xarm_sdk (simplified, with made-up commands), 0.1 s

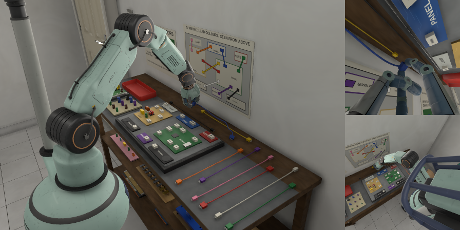R 618 260 97, 40 34 -86, -39 90 18, 25, tips 0 28 102, 17 5 151, -15 5 149. Base. Camera -118 -802 758, 43 76 -49, 84 -53 -8
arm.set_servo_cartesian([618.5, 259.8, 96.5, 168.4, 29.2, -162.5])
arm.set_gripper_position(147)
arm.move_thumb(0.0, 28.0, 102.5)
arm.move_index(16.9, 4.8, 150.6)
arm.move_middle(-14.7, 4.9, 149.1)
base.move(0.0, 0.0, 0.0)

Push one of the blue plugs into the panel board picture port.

arm.set_servo_cartesian([605.0, 254.4, 104.7, 179.1, 33.0, -150.9])
arm.set_gripper_position(58)
arm.move_thumb(0.0, 27.9, 102.5)
arm.move_index(7.3, 3.0, 147.8)
arm.move_middle(-5.4, 4.0, 146.2)
base.move(0.0, -0.1, 0.0)
